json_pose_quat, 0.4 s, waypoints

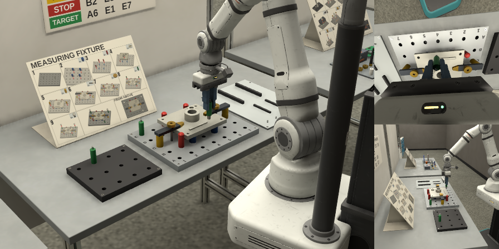R 451 -178 144, 0 1 -100, 26 97 1, 17. Camera -390 1185 949, 49 -72 -48, -83 -56 0
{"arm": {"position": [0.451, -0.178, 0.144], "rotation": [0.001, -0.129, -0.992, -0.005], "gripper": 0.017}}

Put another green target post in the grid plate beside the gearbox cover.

{"arm": {"position": [0.399, -0.250, 0.104], "rotation": [0.003, -0.129, -0.992, -0.002], "gripper": 0.000}}
